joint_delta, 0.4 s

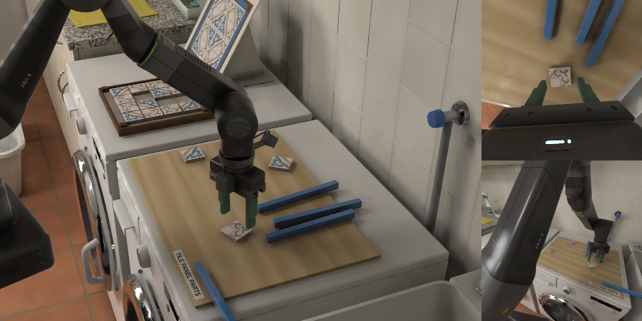R joints 30 48 80 0 52 -40, 494 -324 60, 0 0 -100, 17 -99 0, 62. Torso joints 490. Base. Camera -176 -1273 928, 49 69 -54, 81 -59 -1

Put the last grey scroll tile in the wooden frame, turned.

R498499504499496504500
